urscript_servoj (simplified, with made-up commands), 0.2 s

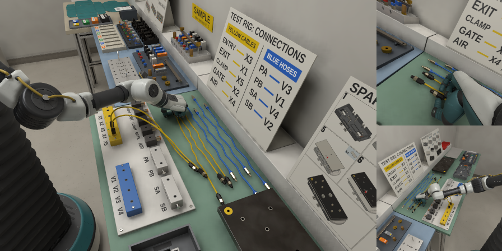R joints 0 44 71 28 -36 46, 434 -596 846, 22 13 -97, 71 -70 7, 8, tips 18 30 105, 18 64 108, 6 43 74, -10 40 66, -21 39 59. Torso joints 446. Base. Camera -312 -964 1480, 71 29 -64, 38 -92 0
servoj([0.0009, 0.7616, 1.2431, 0.4812, -0.6243, 0.8030])
rq_move(232)
set_thumb([0.018, 0.030, 0.105])
set_index([0.018, 0.064, 0.108])
set_middle([0.006, 0.043, 0.074])
set_ring([-0.010, 0.040, 0.066])
set_little([-0.021, 0.039, 0.059])
set_torso([0.446])
set_base([0.000, 0.000, 0.0000])

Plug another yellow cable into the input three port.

servoj([0.0025, 0.7574, 1.2360, 0.4799, -0.6213, 0.8002])
rq_move(236)
set_thumb([0.017, 0.032, 0.106])
set_index([0.018, 0.061, 0.108])
set_middle([0.006, 0.044, 0.074])
set_base([0.000, 0.000, 0.0001])
